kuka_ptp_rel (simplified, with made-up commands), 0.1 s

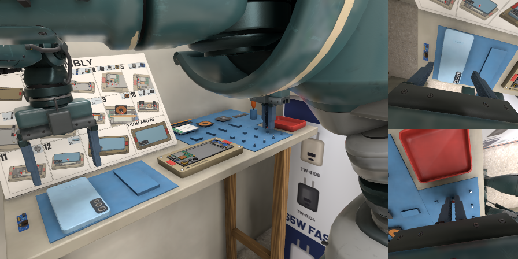R joints 70 61 -84 126 -104 86 -26, 351 -228 26, -1 0 -100, -100 -2 1, 9. L joints 86 79 -92 122 -94 86 43, 362 341 74, 0 0 -100, 1 -100 0, 92. Torso joints 381. Base. Camera -116 395 271, 77 -56 -31, -60 -80 -6

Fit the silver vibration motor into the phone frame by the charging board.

R: PTP_REL {A1 0.22, A2 -0.33, A3 0.17, A4 0.11, A5 0.25, A6 0.35, A7 0.37}
R: GRIP(6.4)
